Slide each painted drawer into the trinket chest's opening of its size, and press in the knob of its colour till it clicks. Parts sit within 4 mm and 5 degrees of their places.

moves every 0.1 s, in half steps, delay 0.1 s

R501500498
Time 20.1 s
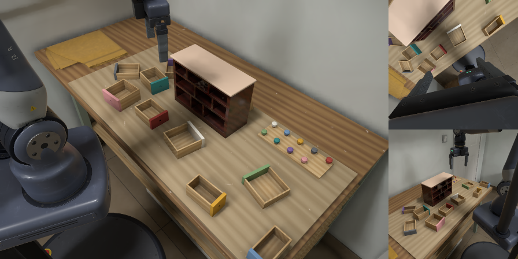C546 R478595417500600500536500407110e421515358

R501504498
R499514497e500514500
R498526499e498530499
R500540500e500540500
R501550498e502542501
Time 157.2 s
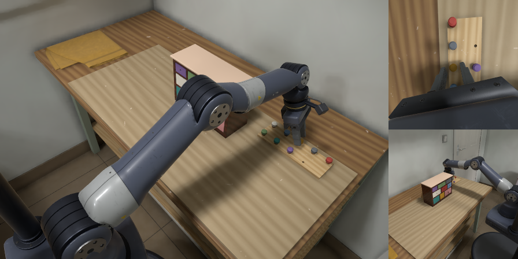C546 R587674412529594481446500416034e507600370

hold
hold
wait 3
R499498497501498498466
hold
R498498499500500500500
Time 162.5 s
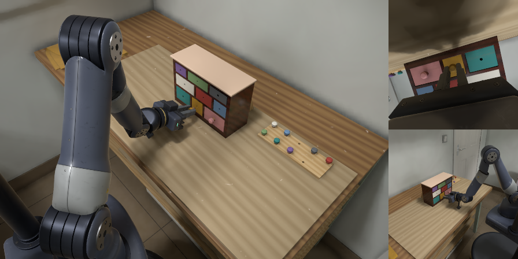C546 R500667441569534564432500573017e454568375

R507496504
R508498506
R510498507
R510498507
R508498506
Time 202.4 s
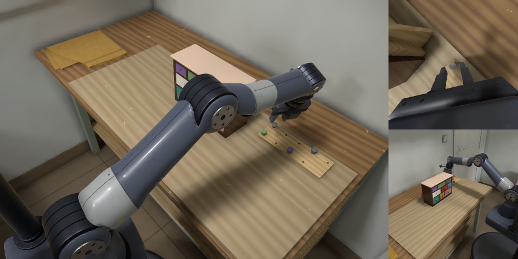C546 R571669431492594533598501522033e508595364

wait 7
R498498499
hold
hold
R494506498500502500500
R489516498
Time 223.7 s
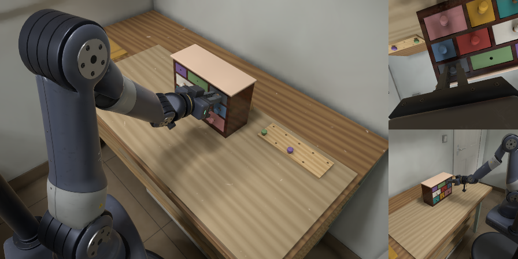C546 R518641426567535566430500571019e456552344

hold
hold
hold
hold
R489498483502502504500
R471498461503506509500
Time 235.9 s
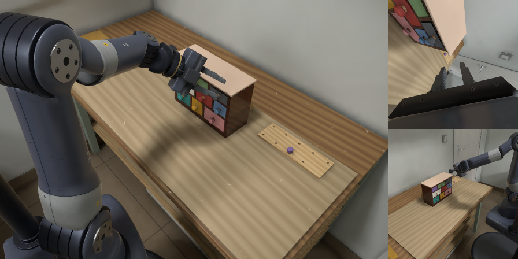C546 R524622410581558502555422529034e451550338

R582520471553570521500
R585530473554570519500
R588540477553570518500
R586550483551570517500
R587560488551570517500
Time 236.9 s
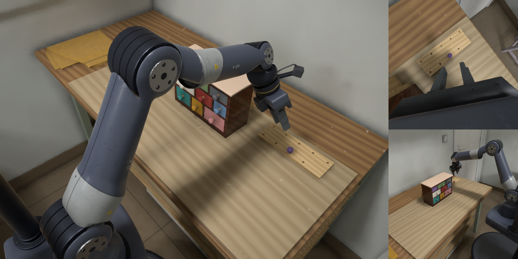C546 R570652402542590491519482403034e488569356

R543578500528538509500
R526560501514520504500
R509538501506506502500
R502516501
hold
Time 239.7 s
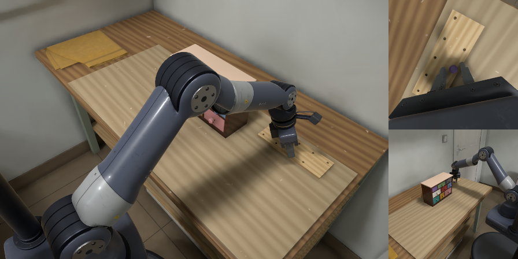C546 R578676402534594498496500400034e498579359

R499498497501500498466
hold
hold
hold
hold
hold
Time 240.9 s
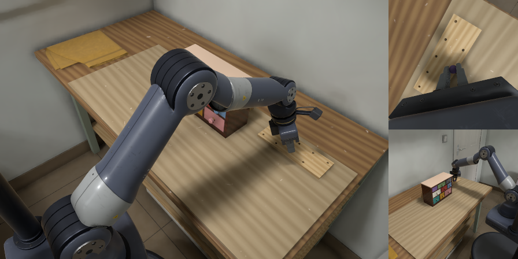C546 R576670401537593496504494400017e493574357

R430460458458430487500
R420462461454426486500
R415466472452426485500
R414468481452426482500
R416470492452426482500
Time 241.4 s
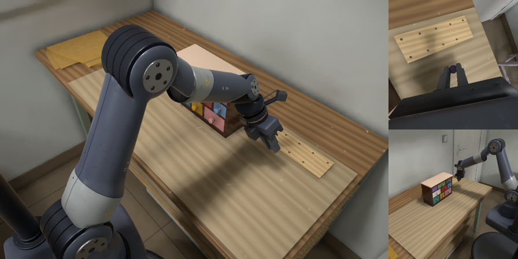C546 R553659391557582491563450440017e473559349

R416470504452426482500
R413472514450426481500
R415474523448428480500
R417476534450430478500
R417478545451430477500
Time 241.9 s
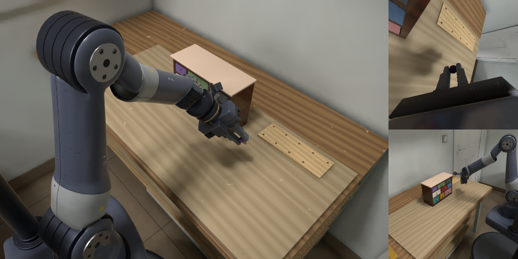C546 R530652396574567501565427519017e457553344

R416480554452430475500
R417478563451432472500
R421478572452434471500
R421478582453434469500
R423480590455436467500
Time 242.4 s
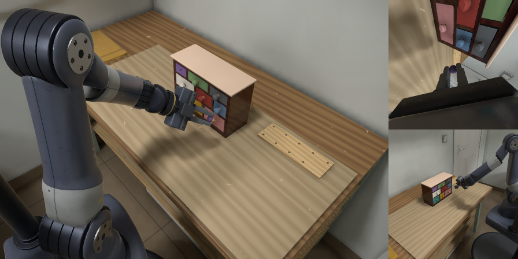C546 R510647412582552523519437575017e448552345

R424484596456438466500
R428486604457438464500
R432488609461440462500
R443488607465444462500
R458490599468448465500
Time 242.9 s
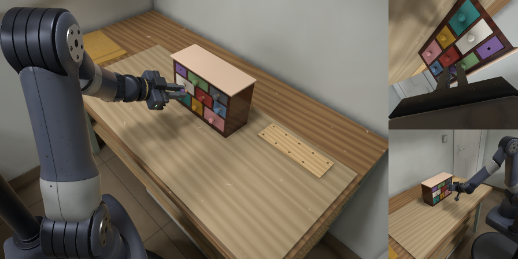C546 R489643440577539551455477586017e443556356

R474492582476460472500
R496494557487476484500
R506496535494490494500
R506498513
hold
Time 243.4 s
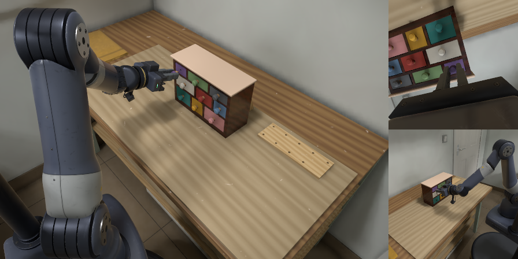C546 R485641457569535563433500574017e444559362

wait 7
R501500498
hold
hold
hold
R503500499
R506500502
R509500504
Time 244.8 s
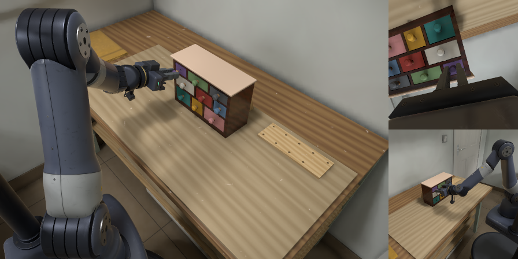C546 R486642457569535563433500574017e444559362

R509498504
R508498506
R510498507
R510498507
R512500508
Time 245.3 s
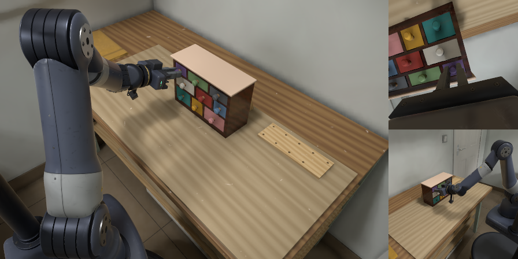C546 R488641459569535563433500574017e445560363

R510502507
R501500498
hold
hold
hold
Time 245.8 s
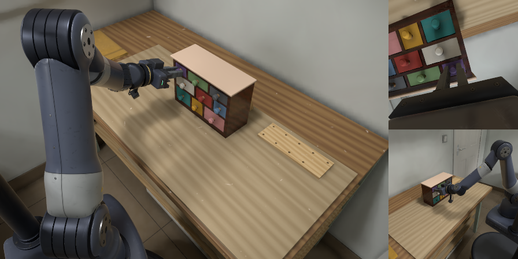C546 R488641459569535563433500574017e445560363

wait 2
R501500498500500500517
R500502500
hold
R501498498
hold
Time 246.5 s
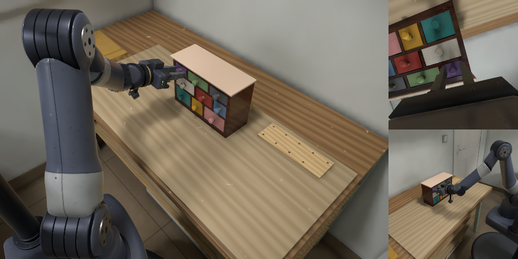C546 R488642459569535563433500574034e445560364

R487498487
R471500471
R453500455
R440500443
R443498448
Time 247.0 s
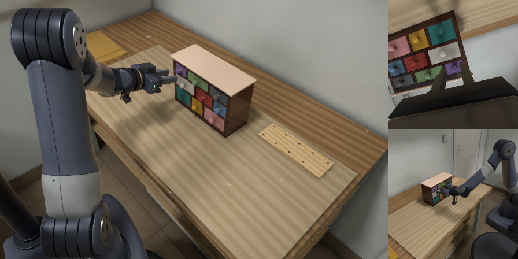C546 R479642451569534563433500574034e441557358

R461498462
R482500481500500500500
R494500491
hold
hold
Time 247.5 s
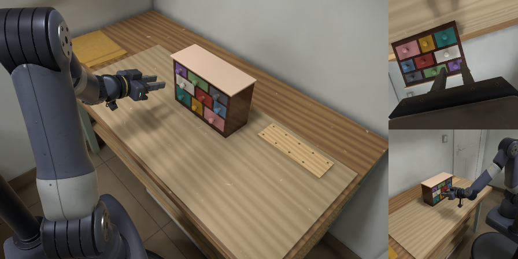C546 R473642445569534563433500574034e439556355

hold
hold
hold
hold
hold
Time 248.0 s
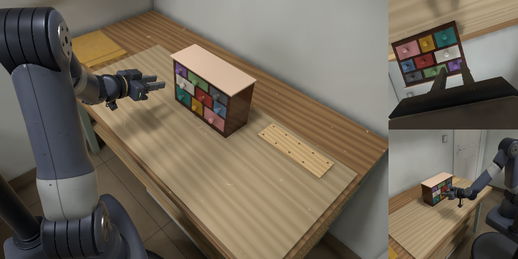C546 R473642445569534563433500574034e439556355

hold
hold
hold
hold
hold
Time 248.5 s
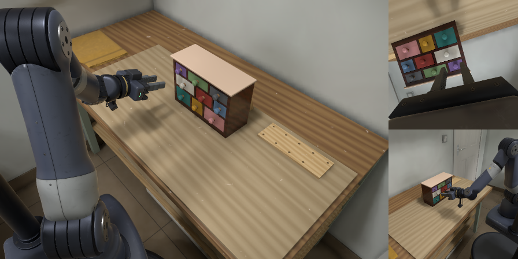C546 R473642445569534563433500574034e439556355

done
